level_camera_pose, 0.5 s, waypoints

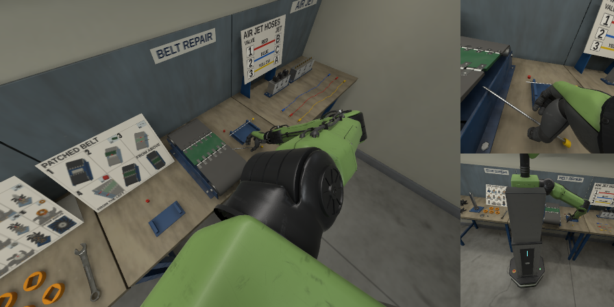R 116 714 527, -33 94 -12, -35 -1 94, 34, tips 15 23 125, 24 71 125, 6 71 125, -10 40 66. Base. Head -56 56. Camera 766, 0 83 56, 100 0 0
R529678382467594488465499594034t500500500i500500500m500500500r500500500 B500500500 E500500

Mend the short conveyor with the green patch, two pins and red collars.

R528680382466594491466497594033
